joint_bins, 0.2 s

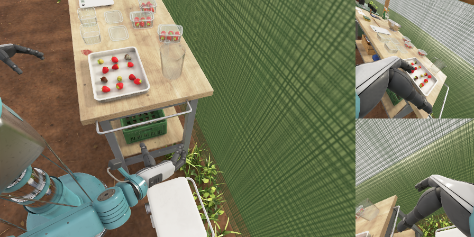R joints -46 8 50 122 87 -29 29, 258 -489 1034, 83 42 -37, 43 -90 -7, 96, tips 15 -12 123, 21 106 124, 4 106 125. L joints -22 33 -14 142 29 -40 79, 325 96 1064, 18 -91 -37, -95 -26 17, 96, tips 15 12 123, 21 -106 124, 4 -106 125. Torso joints 429. Camera 0 -639 1611, 53 22 -82, 44 -90 5

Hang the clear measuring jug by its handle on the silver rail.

128 127 129 129 131 128 125 255 128 128 128 128 128 128 128 128 128 129 128 129 128 129 127 128 255 128 128 128 128 128 128 128 128 128 114
